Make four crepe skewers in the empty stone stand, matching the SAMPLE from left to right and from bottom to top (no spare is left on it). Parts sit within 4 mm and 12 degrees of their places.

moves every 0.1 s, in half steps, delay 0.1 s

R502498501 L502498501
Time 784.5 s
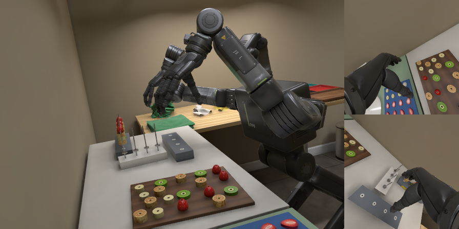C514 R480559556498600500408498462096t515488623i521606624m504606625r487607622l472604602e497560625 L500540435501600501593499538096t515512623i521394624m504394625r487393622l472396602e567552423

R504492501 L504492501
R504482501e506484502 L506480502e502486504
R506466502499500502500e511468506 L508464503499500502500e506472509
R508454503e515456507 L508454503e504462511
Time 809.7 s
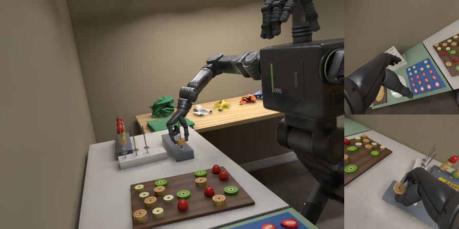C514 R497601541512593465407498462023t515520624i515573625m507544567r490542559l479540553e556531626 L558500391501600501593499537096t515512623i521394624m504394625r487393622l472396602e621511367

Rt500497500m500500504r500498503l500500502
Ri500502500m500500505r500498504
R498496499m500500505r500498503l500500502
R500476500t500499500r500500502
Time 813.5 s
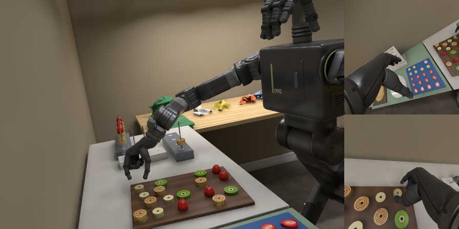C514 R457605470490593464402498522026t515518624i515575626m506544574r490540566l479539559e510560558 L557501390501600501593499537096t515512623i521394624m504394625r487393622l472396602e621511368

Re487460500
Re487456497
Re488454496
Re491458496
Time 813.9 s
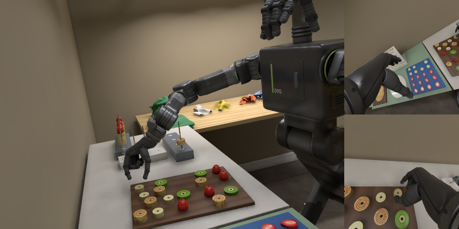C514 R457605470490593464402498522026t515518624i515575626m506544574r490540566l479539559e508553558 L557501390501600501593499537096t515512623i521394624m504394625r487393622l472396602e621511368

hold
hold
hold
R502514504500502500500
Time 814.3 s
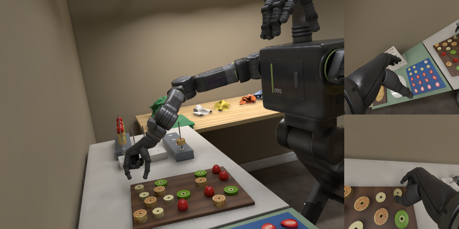C514 R457605470490593464402498522026t515518624i515575626m506544574r490540566l479539559e507547558 L557501390501600501593499537096t515512623i521394624m504394625r487393622l472396602e621511367

R506530505
R506538505
R503534502
R500528503
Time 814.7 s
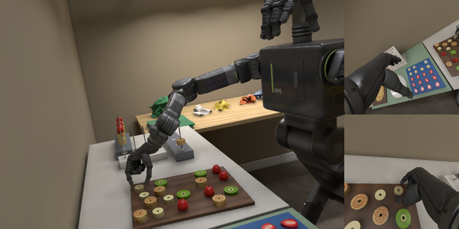C514 R457611470490593464403498523026t515518624i515575626m506544574r490540566l479539559e507550557 L557501390501600501593499537096t515512623i521394624m504394625r487393622l472396602e621511367

R500518503t500503500i499497500
R502510504t500508500i499491500
Rt500512500i500488500
R500500503t500501500i500497500
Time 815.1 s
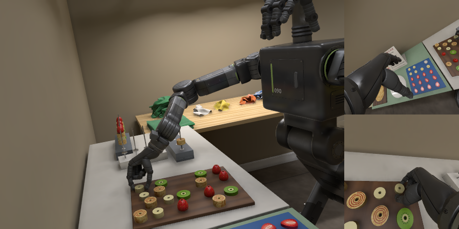C514 R457615470490593464403498523018t515523624i515570626m506543574r490540566l479539559e508552557 L557501390501600501593499537096t515512623i521394624m504394625r487393622l472396602e621511367

Rt501505499i501494498m500500499r500500499l500500499
Rt501509498i501490497m501500497r500500497l500500497
Rt501512497i501489497
Rt501512497m500500497r500500497l501501497
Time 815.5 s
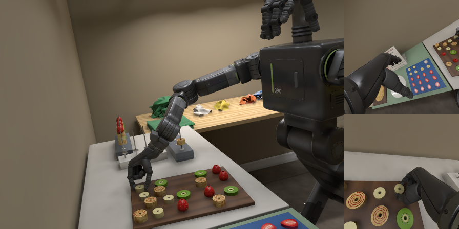C514 R457615470490593464403498523015t515525624i515566625m506544572r490540564l479539558e508553557 L557500390501600501593499537096t515512623i521394624m504394625r487393622l472396602e621511368

Rm500500497r500500497 L502498504
R502494504m500500497l501501498
R505476506500498500500m500500497r500500497l500500498
R507454513500496500500
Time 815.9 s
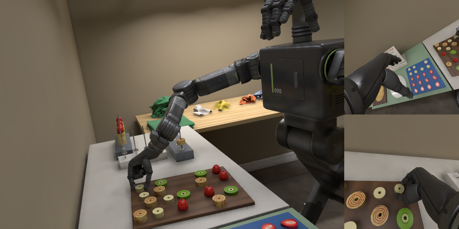C514 R457615470490593464403498523014t515526624i515566625m507544568r490540560l479540555e508552557 L557501390501600501593499537096t515512623i521394624m504394625r487393622l472396602e621511367

R519438535500492500500i502489498m500500497r500501497l500500498
R530430556500488500500
R537430571500484500500
R540436573498482499500i501489497m500501498r499501499l500501499
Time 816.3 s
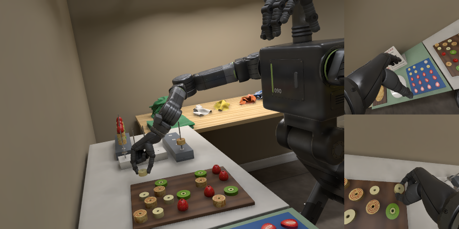C514 R461604477491593464402497518013t515527624i515566626m507544565r491541558l479540552e508546567 L557501390501600501593499537096t515512623i521394624m504394625r487393622l472396602e621511367

R541440574498480499500
R544444577501478498500
R546446581501478498500i502489497r500501499l500501499
R548450582500478500500
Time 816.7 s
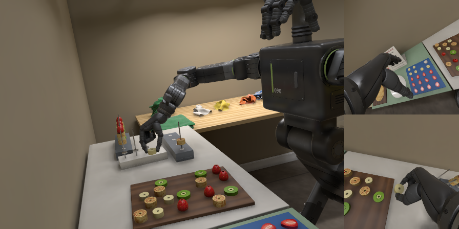C514 R471590495497593463400498502014t515527624i515566626m507545563r490542557l478541552e514539587 L557501390501600501593499537096t515512623i521394624m504394625r487393622l472396602e621511367

R547452586500478500500
R547456586500478497500
R548460585500478497500
R547464586500478500500
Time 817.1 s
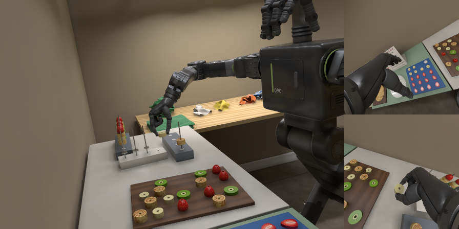C514 R481580513503593463401498486014t515526624i515566626m507545563r490543556l478542551e528534607 L558500391501600501593499537096t515512623i521394624m504394625r487393622l472396602e621511367

R548470585500478500500
R550476583498478499500
R542484573498480499500
R534492561501484498500
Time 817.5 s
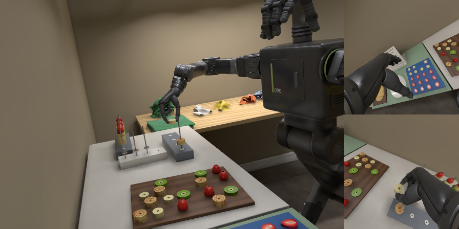C514 R492574532508593464404497471014t515526624i515566626m507545563r490543556l478542551e548532622 L558500391501600501593499537096t515512623i521394624m504394625r487393622l472396602e621511367

R523500543501488498500
R514502528500492500500
R507502513
R502500504501498498500
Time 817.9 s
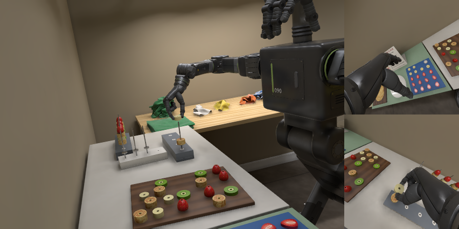C514 R497574540511593465407497463014t515526624i515566626m507545563r490543556l478542551e560532627 L558500391501600501593499537096t515512623i521394624m504394625r487393622l472396602e621511367

hold
hold
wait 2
R500498497
R498500496
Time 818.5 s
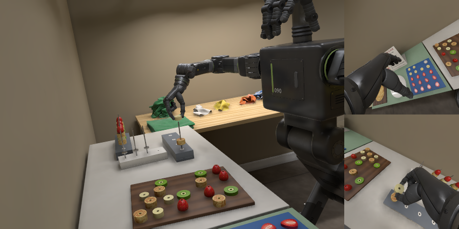C514 R497574541512593465407498463014t515526624i515566626m507545563r490543556l478542551e561532628 L558500391501600501593499537096t515512623i521394624m504394625r487393622l472396602e621511367

hold
hold
hold
R500500500
R500504500
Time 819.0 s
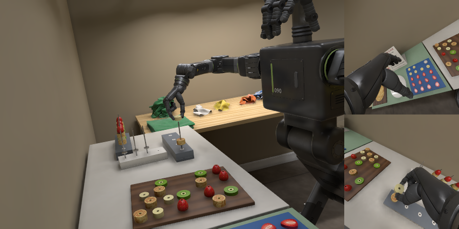C514 R497574540512593465407498463014t515526624i515566626m507545563r490543556l478542551e560532627 L558500391501600501593499537096t515512623i521394624m504394625r487393622l472396602e621511367

R498508499
R498510499
R500510500
R500510500
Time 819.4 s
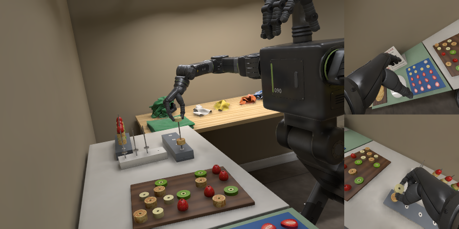C514 R496576540512593465407498463014t515526624i515566626m507545563r490543556l478542551e560532627 L558500391501600501593499537096t515512623i521394624m504394625r487393622l472396602e621511367

R501508498
R501502498
hold
hold
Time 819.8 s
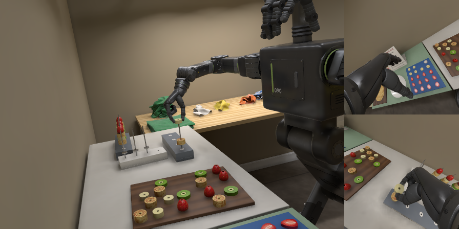C514 R497578540512593465407498463014t515526624i515566626m507545563r490543556l478542551e560532627 L558500391501600501593499537096t515512623i521394624m504394625r487393622l472396602e621511367

R497510500
R497526500
R497544500
R497556500
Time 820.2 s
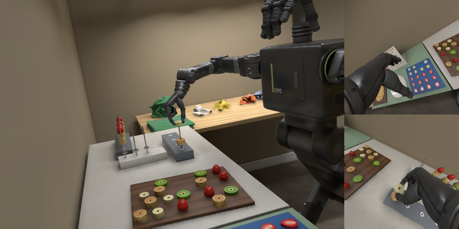C514 R496582540512593465407498463014t515526624i515566626m507545563r490543556l478542551e560532627 L558500391501600501593499537096t515512623i521394624m504394625r487393622l472396602e621511367

R499560502
R500556500
R500540500
R500524497t500508499i501492498
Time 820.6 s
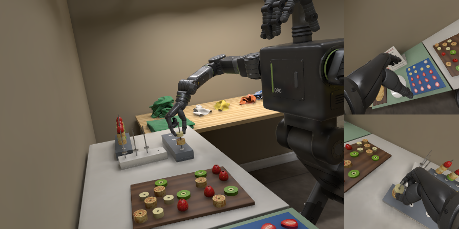C514 R496594541512593465407498463014t515526624i515566626m507545563r490543556l478542551e558532627 L558500391501600501593499537096t515512623i521394624m504394625r487393622l472396602e621511367

R501512498t500503499i500497499
R500504500t500499500i500501500
Ri500501500
Rt500498500i500502500
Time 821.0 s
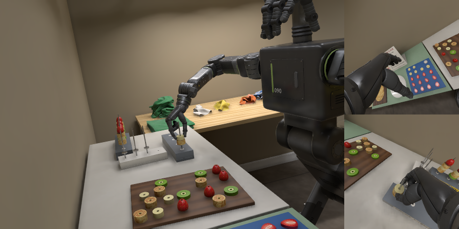C514 R496596540512593465407498463016t515525624i515567626m507545563r490543556l478542551e558533626 L558500391501600501593499537096t515512623i521394624m504394625r487393622l472396602e621511367

Rt500498500i500502500
Rt500495500i500506500m500500502r500499501l500499501
Rm500499506r500497503
Rm500500506r500498506l500499504
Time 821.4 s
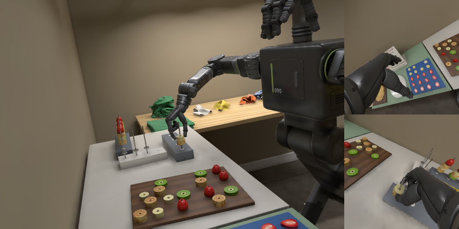C514 R496596541512593465407498463022t515521624i515572626m507545564r490542557l478542551e558533626 L558500391501600501593499537096t515512623i521394624m504394625r487393622l472396602e621511367

R498496499m500500506l501497505
R500478497t500495500i500504500m500500505r500500503l501498505
R499454494i500504500m500499504r500500502l501499504
R502430484500498500500r500500502
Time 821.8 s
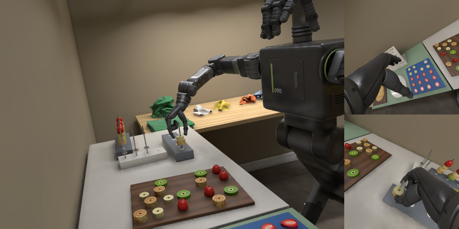C514 R496593540512593465407498463028t515517624i515576626m507544572r490540562l479539557e558532627 L558500391501600501593499537096t515512623i521394624m504394625r487393622l472396602e621511367

R506418469500496500500r500500502
R511434443500492500500r500500502l500500501
R516462417498488499500r500500502l500500501
R516496404498486499500
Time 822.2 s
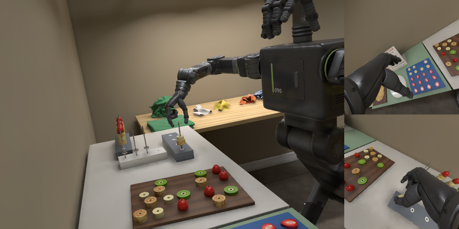C514 R498579531513593466409498459031t515515624i515578626m507543574r490540565l479539559e555532625 L558500391501600501593499537096t515512623i521394624m504394625r487393622l472396602e621511367

R515522401500486500500e415504453
R516538404500488500500e417502444
R516544407500488500500
R516548409500488500500
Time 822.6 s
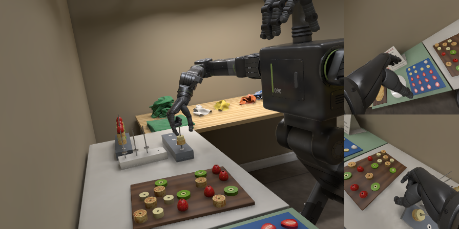C514 R502584511517593467413498450031t515515624i515578626m507543574r490540566l479539560e538533615 L558501391501600501593499537096t515512623i521394624m504394625r487393622l472396602e621511367

R518546411500488500500
R518548411499488502500
R516548409499488502500
R516544409500488500500
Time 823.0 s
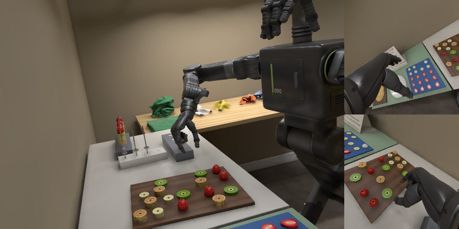C514 R505594494520593469418498443031t515515624i515578626m507543574r490540566l479539560e522538600 L558500391501600501593499537096t515512623i521394624m504394625r487393622l472396602e621511368

R516538414500488500500e456526416
R514532423499490502500e466520426
R511524436499492502500
R508514453500494500500
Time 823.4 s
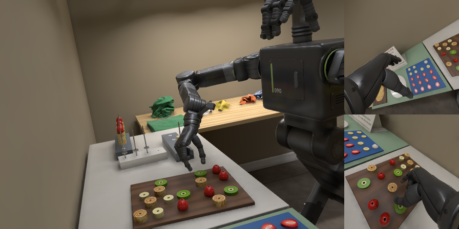C514 R509603473523593471424498435031t515515624i515578626m507543574r490540566l479539560e513544582 L557501390501600501593499537096t515512623i521394624m504394625r487393622l472396602e621511367

R506506469500496500500
R504500485
hold
hold
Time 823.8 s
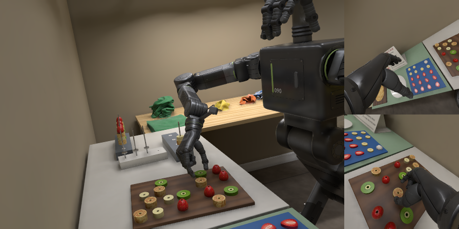C514 R510605467523593472425499433031t515515624i515578626m507543574r490540566l479539560e510546574 L557501390501600501593499537096t515512623i521394624m504394625r487393622l472396602e621511367

hold
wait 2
R501498506
hold
hold
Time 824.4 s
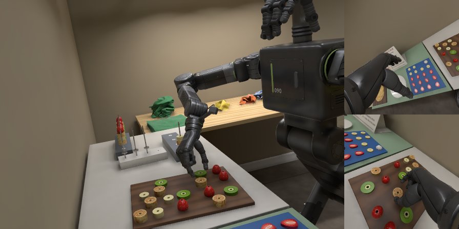C514 R510605468523593472425498434031t515515624i515578626m507543574r490540566l479539560e510546575 L557501390501600501593499537096t515512623i521394624m504394625r487393622l472396602e621511367

hold
R502512501
R502528504
R502536504
